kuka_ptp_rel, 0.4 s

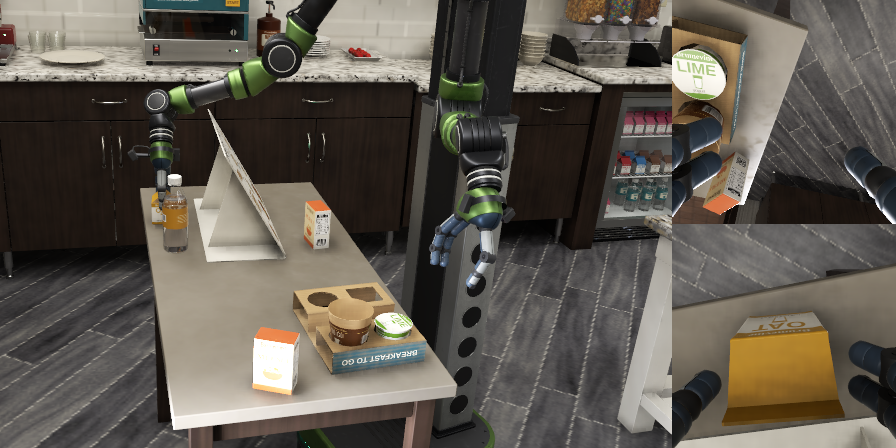R joints 26 25 45 40 -80 71, 558 -372 66, 0 0 -100, -31 -95 0, 79, tips 0 -48 146, 12 48 147, -12 47 147. L joints 59 -14 118 -8 -62 -141, 302 538 230, 31 0 -95, 0 100 0, 76, tips 0 47 145, 12 -46 147, -12 -46 147. Torso joints 822. Base. Camera 1110 1503 811, -46 -80 -38, -88 48 6

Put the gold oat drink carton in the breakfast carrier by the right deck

R: PTP_REL {A1 0.00, A2 0.08, A3 -0.15, A4 0.01, A5 0.05, A6 -0.04}
R: GRIP(70.6)
R: SET_thumb({thumb_x 0.0, thumb_y 4.3, thumb_z 0.0})
R: SET_index({index_x 0.0, index_y -5.4, index_z 0.0})
R: SET_middle({middle_x 0.0, middle_y -5.4, middle_z 0.0})
L: PTP_REL {A1 -0.05, A2 0.00, A3 0.00, A4 -0.05, A5 -0.01, A6 0.05}
L: GRIP(75.9)
